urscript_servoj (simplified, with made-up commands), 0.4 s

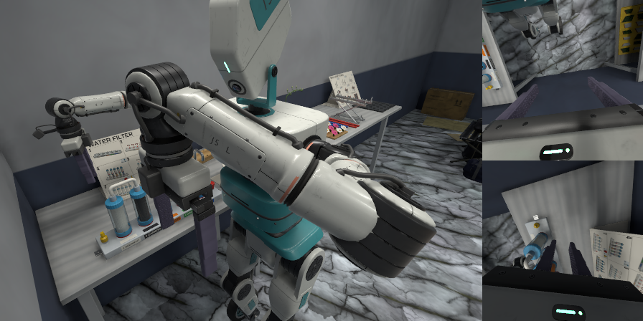R joints 114 71 -107 86 -81 100 36, 437 -472 1038, -6 2 -100, -37 -93 1, 34. L joints 111 37 -74 98 113 -114 68, 406 170 1186, 0 0 -100, 0 100 0, 128. Torso joints 392. Base. Camera 540 476 1516, -57 -66 -48, -75 66 -2
right: servoj([1.9983, 1.2445, -1.8734, 1.4980, -1.4108, 1.7410, 0.6283])
right: rq_move(188)
left: servoj([1.9368, 0.6528, -1.3003, 1.7181, 1.9641, -1.9952, 1.1919])
left: rq_move(0)
set_torso([0.392])
set_base([0.000, 0.000, 0.0000])

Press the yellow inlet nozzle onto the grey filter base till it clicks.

right: servoj([2.0673, 1.3023, -1.8285, 1.5616, -1.4250, 1.8386, 0.5409])
right: rq_move(108)
